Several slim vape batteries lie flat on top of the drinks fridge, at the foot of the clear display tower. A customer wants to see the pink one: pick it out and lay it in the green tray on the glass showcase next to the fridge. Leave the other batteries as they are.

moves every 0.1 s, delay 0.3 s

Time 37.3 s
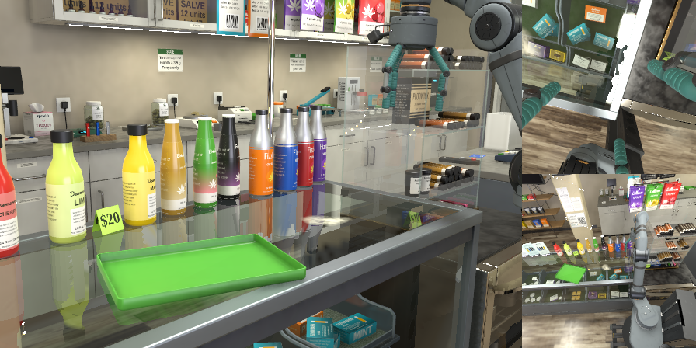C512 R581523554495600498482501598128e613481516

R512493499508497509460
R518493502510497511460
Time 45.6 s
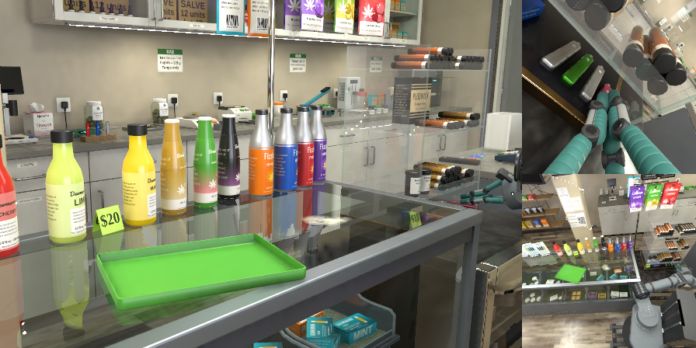C512 R659599650437533570478406524002e676544558

R506498494
R502493498499500499531
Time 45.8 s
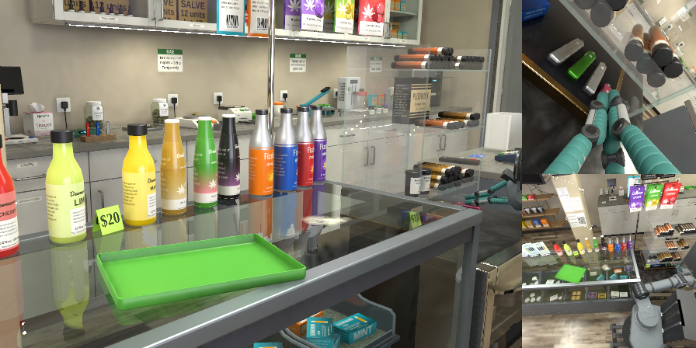C512 R661599647437533570478406525002e678543556

R502491499497499496500
R503494497494498494500
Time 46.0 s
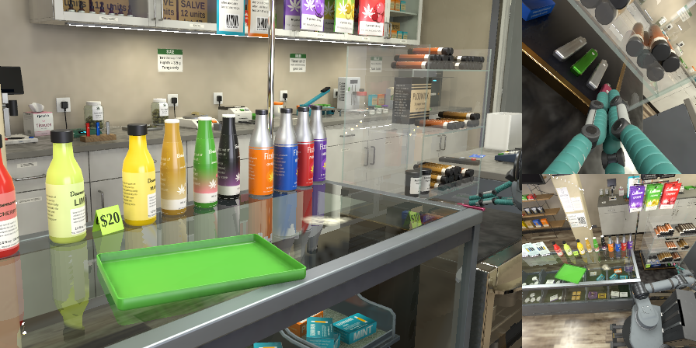C512 R663599645437533570478406525002e679543555

R503495498491498492500
R503496498490497491500
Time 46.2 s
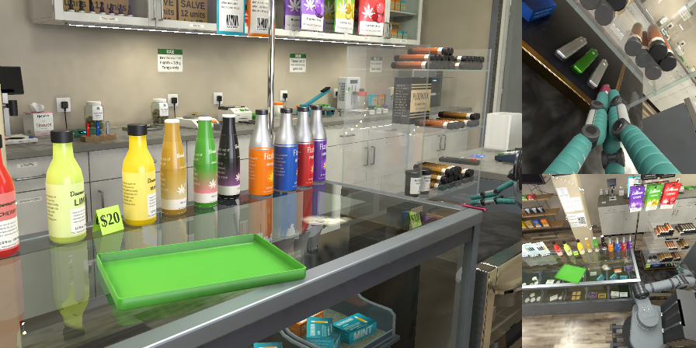C512 R664598645437534570477406525002e679541554

R502496498491497491500
R503497498491497491500
